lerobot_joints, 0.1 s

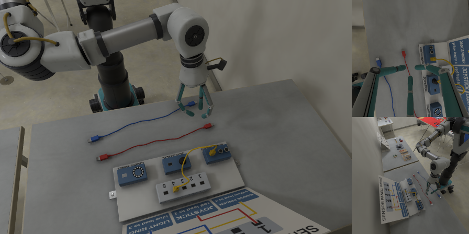R joints 70 4 -82 98 56 -89 132, 547 205 934, 23 18 -96, 73 -68 4, 30, tips 0 -22 200, 19 11 199, -18 11 199. Torso joints 402. Camera 850 -62 1503, -46 28 -84, 39 92 9
{"j1.pos": 69.5, "j2.pos": 4.1, "j3.pos": -81.7, "j4.pos": 97.7, "j5.pos": 56.2, "j6.pos": -88.6, "j7.pos": 132.4, "grip.pos": 17, "thumb_x.pos": 0.0, "thumb_y.pos": -21.5, "thumb_z.pos": 199.7, "index_x.pos": 18.6, "index_y.pos": 10.6, "index_z.pos": 199.3, "middle_x.pos": -18.5, "middle_y.pos": 10.6, "middle_z.pos": 199.4, "t1.pos": 401.9}

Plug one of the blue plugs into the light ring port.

{"j1.pos": 64.2, "j2.pos": 8.2, "j3.pos": -76.8, "j4.pos": 103.1, "j5.pos": 58.2, "j6.pos": -86.8, "j7.pos": 140.1, "grip.pos": 17, "thumb_x.pos": 0.0, "thumb_y.pos": -21.5, "thumb_z.pos": 199.7, "index_x.pos": 18.7, "index_y.pos": 10.5, "index_z.pos": 199.3, "middle_x.pos": -18.5, "middle_y.pos": 11.0, "middle_z.pos": 199.4, "t1.pos": 401.9}
